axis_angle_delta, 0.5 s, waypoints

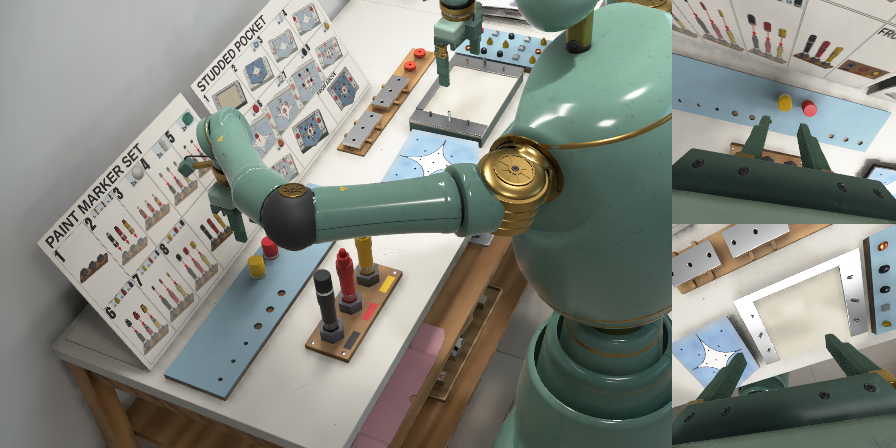R 466 -242 143, 0 0 -100, 0 -100 0, 110. L 555 336 139, -1 0 -100, 17 -99 0, 39. Base. Camera -441 1212 1379, 48 -54 -69, -81 -58 -11

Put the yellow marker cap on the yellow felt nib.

right position: 0.0 0.0 0.0
left position: 0.3 0.0 -10.3; rotation: 0.12 -0.99 0.01 0.6
base: 0.0 0.0 0.0
